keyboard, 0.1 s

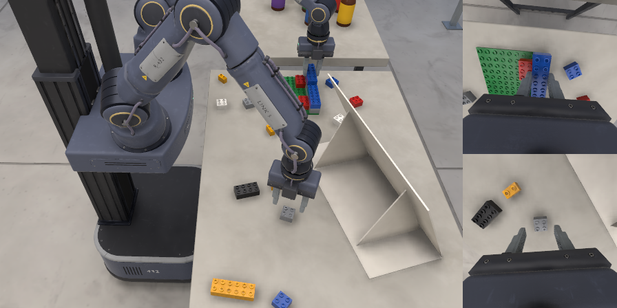R 140 793 547, 0 100 1, 93 1 -36, 56. L 267 793 1082, 0 100 0, 100 0 -2, 30. Base. Camera 851, 0 75 67, 100 0 0

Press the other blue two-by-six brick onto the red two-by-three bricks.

L> s3 x30
